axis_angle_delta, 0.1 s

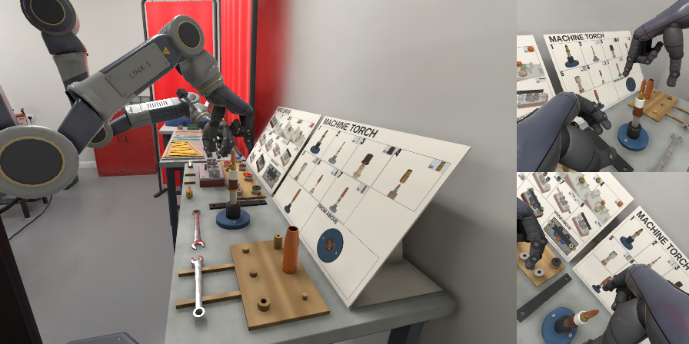R 509 -36 204, -1 1 -100, 96 30 0, 55, tips 15 -3 124, 15 93 127, 6 43 75, -10 41 66, -21 39 59. L 479 111 151, -12 -66 -74, -90 39 -20, 25, tips 15 -27 124, 23 -67 126, 6 -67 126, -10 -40 66, -21 -40 59. Base. Camera 432 -605 328, 23 92 -32, 97 -23 4

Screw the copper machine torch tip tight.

right position: 0.0 0.0 -0.3; gripper: 5.2; thumb: 0.0 0.5 0.0; index: 0.0 -0.2 -0.2; middle: 0.0 0.1 0.0; ring: 0.0 0.0 0.0; little: 0.0 0.0 0.0
left position: 0.0 0.0 0.0; thumb: 0.0 0.1 0.0; ring: 0.0 0.0 0.0; little: 0.0 0.0 0.0
base: 0.0 0.0 0.0
